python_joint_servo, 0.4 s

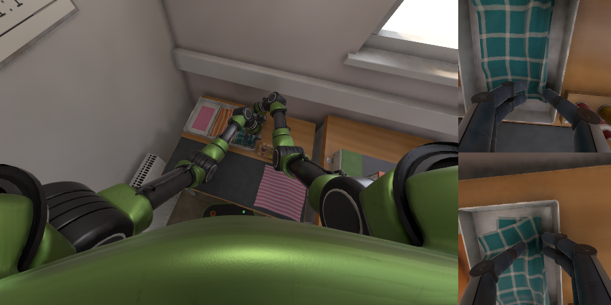R joints 6 29 57 39 -70 94, 695 -223 47, 15 -6 -99, -36 -93 0, 23, tips 0 -21 146, 12 20 147, -12 19 147. L joints -33 33 52 40 -75 94, 548 -164 47, 6 -2 -100, -36 -93 0, 23, tips 0 21 145, 12 -20 146, -12 -19 146. Torso joints 698. Base. Head -3 66. Camera 95 -5 877, 40 -2 -91, -5 -100 0
right.servo_j([0.098, 0.509, 1.002, 0.673, -1.226, 1.640])
right.gripper.move(0.023)
right.move_thumb(0.000, -0.021, 0.146)
right.move_index(0.012, 0.020, 0.147)
right.move_middle(-0.012, 0.019, 0.147)
left.servo_j([-0.581, 0.568, 0.908, 0.691, -1.311, 1.636])
left.gripper.move(0.023)
left.move_thumb(0.000, 0.021, 0.145)
left.move_index(0.012, -0.020, 0.146)
left.move_middle(-0.012, -0.019, 0.146)
torso.move(0.698)
base.move(0.000, 0.000, 0.000)
head.move(-0.054, 1.152)

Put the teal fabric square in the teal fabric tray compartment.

right.servo_j([0.096, 0.498, 1.107, 0.653, -1.301, 1.703])
right.gripper.move(0.024)
right.move_thumb(0.000, -0.022, 0.146)
right.move_middle(-0.012, 0.020, 0.147)
left.servo_j([-0.580, 0.549, 1.029, 0.677, -1.393, 1.702])
left.gripper.move(0.024)
left.move_thumb(0.000, 0.022, 0.145)
left.move_middle(-0.012, -0.021, 0.146)
head.move(-0.055, 1.150)
